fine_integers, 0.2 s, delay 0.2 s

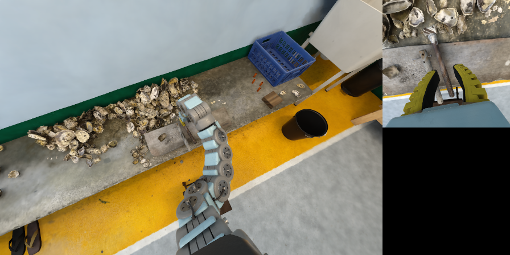R 595 -141 121, 0 0 -100, 9 -100 0, 36. Base. Camera 271 -23 904, 33 -15 -93, -41 -91 0
59538,-14086,12136,-31350,-1464,64,3550,0,0,0

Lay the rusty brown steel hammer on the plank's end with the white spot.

59605,-13477,6760,-31396,-1401,-49,3462,-1,18,-2
